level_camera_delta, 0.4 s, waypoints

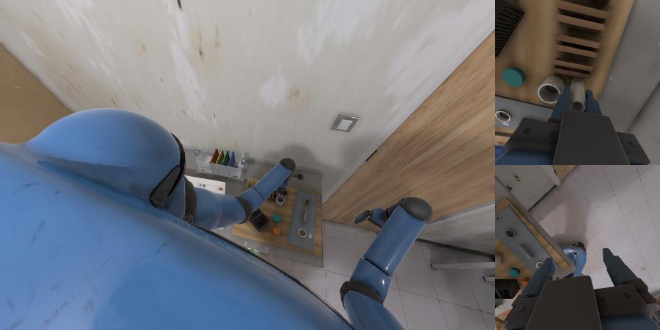R 516 720 181, 0 100 0, 79 0 -62, 94. L 184 854 435, 0 100 -1, 23 1 97, 29. Base. Head 38 55. Camera 936, 0 82 57, 100 0 0

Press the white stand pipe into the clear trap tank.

L500496500500500500471 B500500500
